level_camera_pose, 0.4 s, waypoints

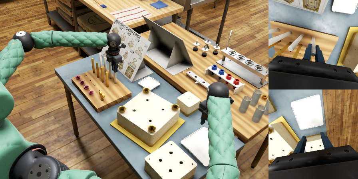R 347 919 794, 0 100 1, 58 1 -81, 49. L -111 998 1321, 0 100 0, 58 0 -81, 14. Base. Camera 1151, 1 66 75, 100 -1 0
R587730449500600501558501419049 L472750580500600500558500419014 B500500500

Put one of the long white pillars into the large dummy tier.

R587730448500600501558501419049 L476731574500600500558500419000
